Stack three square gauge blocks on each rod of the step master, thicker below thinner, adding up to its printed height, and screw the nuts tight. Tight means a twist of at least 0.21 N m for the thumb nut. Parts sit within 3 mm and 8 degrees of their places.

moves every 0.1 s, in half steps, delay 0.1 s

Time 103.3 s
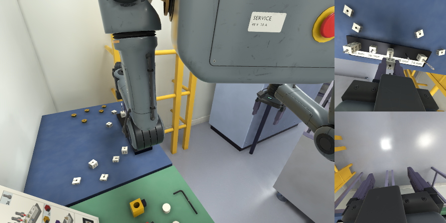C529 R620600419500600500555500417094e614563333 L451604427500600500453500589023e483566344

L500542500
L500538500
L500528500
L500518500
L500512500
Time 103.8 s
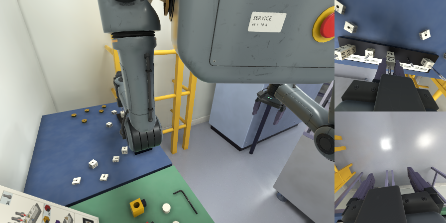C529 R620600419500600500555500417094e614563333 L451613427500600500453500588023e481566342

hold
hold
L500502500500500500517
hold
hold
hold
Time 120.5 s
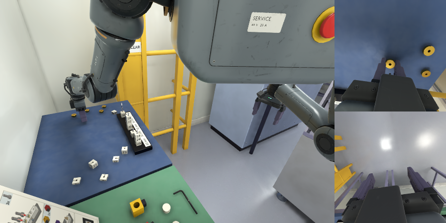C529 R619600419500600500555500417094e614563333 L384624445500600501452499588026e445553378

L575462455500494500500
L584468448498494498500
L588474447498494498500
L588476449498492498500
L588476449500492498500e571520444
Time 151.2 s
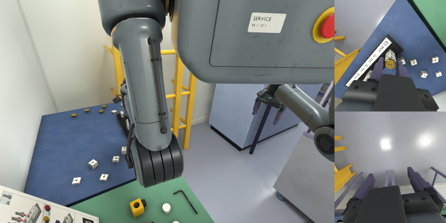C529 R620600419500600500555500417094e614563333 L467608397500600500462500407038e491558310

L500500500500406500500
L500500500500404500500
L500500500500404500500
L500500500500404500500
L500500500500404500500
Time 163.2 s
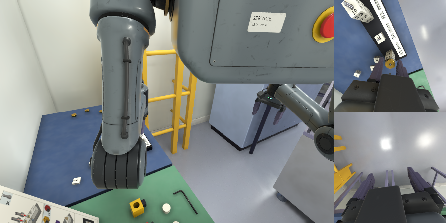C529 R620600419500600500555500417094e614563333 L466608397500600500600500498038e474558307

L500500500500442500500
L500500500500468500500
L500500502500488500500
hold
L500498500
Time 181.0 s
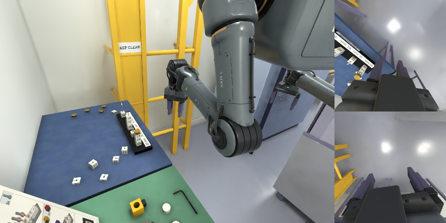C529 R663600455500600500564500423094e667563369 L506595412500600500593500464040e542558331

L446510461500464500500
L446512461498464502500
L444512464498464502500
L444514464500464500500
L446516461500466500500
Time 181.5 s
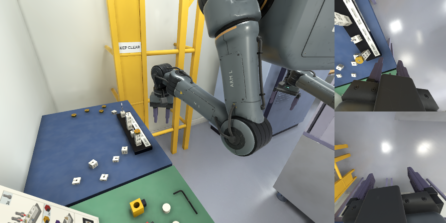C529 R663600455500600500564500423094e667563369 L490598401501600500600499499040e548558334

L446514461498466502500e489506506
L444514462498464502500e478506504
L444514462500464500500e485508515
L446514463500464500500e488510523
L446514463498464500500
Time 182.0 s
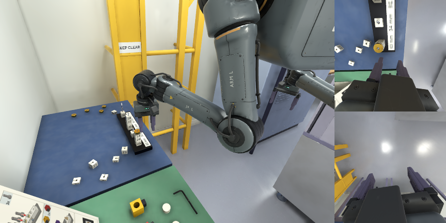C529 R663600455500600500564500423094e667563369 L475602390501600500594499533040e546560339

L446514461498466500500
L446514461500464502500
L446514463500464502500
L446514463498464500500
L444514462498464500500
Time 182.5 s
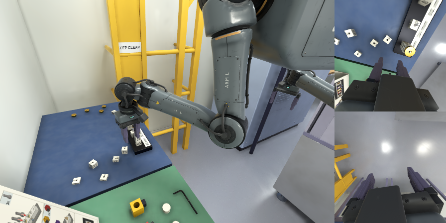C529 R663600455500600500564500423094e667563369 L460606380500600500577500563040e540563346

L444514462500466500500
L446514463500466500500
L448514463498464502500
L446514461498464502500
L446514461500464500500
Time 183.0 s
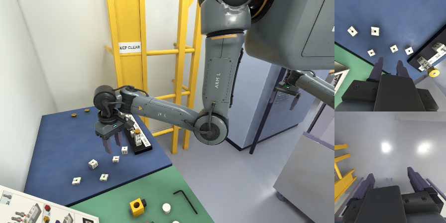C529 R663600455500600500564500423094e667563369 L445610369500600500551500586040e529565352

L446514461500464500500
L446514461500464500500
L446514463498464500500
L444516464498464502500
L446516463500466502500
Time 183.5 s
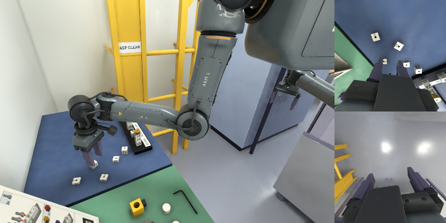C529 R663600455500600500564500423094e667563369 L428615357500600500515500599040e515565358

L448518463500466500500
L451522465498464500500
L458524471498464500500
L470526481500466500500
L486522488500480500500
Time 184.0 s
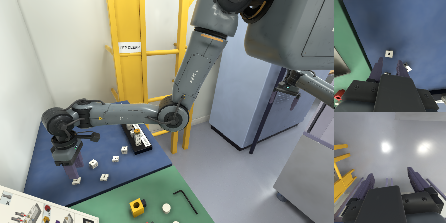C529 R663600455500600500564500423094e667563369 L417621350501600500484500599040e501561364

L495516497498492502500
hold
L502502502500500500500
hold
hold
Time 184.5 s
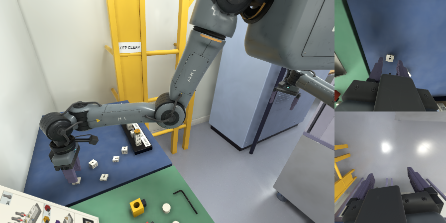C529 R663600455500600500564500423094e667563369 L417623349500600500481500598040e500561365

hold
L500510498
L497522496
L498526498500502500500
L498526500
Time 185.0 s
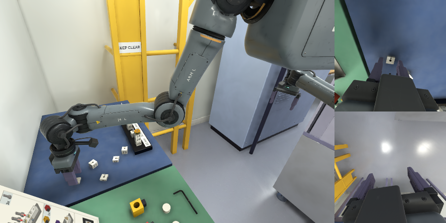C529 R663600455500600500564500423094e667563369 L416627349500600500481500598040e499561367

L500522500
L500512500
L500504500
hold
hold
hold
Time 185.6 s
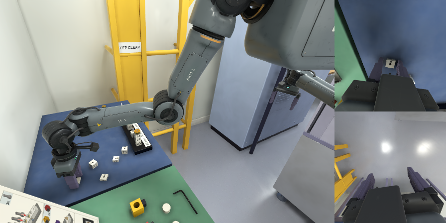C529 R663600455500600500564500423094e667563369 L416630349500600500482500598040e499560369

hold
L500500500500500500460
hold
hold
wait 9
L500494500
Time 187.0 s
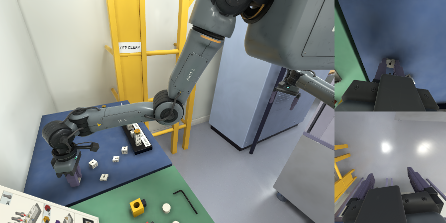C529 R663600455500600500564500423094e667563369 L416630349500600500482500598023e499560369

L500482500500504500500
L506470511500514500500
L520460531500526500500
L536460548500532500500
L544468561500536498500
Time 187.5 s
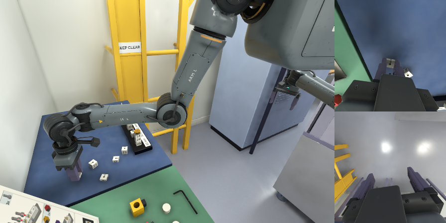C529 R663600455500600500564500423094e667563369 L419623354499600500496500600023e506563364

L545474569502536498500
L546476571502536500500
L548480572502536500500
L550482572500536500500
L548482572500536500500
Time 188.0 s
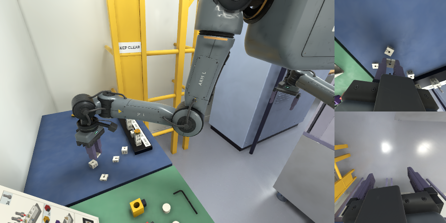C529 R663600455500600500564500423094e667563369 L432616373500600500530500595023e519565359

L548482570502534498500
L546480571502534498500e513500481
L546480573500536500500
L548482570500536500500
L548484570502536500500
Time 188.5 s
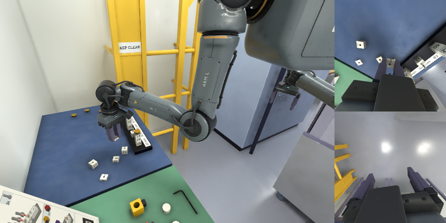C529 R663600455500600500564500423094e667563369 L446610393500600499561501580023e523565353

L545486569502536500500
L540492562500534498500
L534500549500534498500
L525506538502536500500
L517512525502528500500
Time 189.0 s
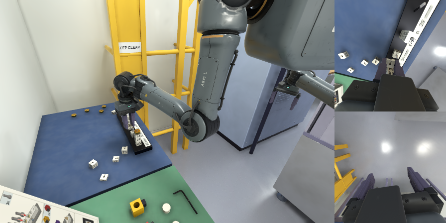C529 R663600455500600500564500423094e667563369 L457608409500600500584500554023e524565354

L506514511
L501510504
L500504500500500500500
hold
hold
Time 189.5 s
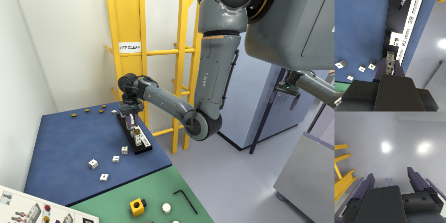C529 R663600455500600500564500423094e667563369 L459611412500600500589500546023e526566356

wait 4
L500502500
L500504500
L500506500
L500510500
L500512500
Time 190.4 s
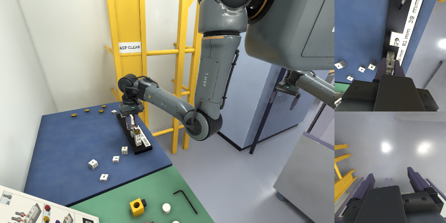C529 R663600455500600500564500423094e667563369 L458612412500600500589500547023e526566356

L502510500
L500510500
L500512500
L500512500
L500510500
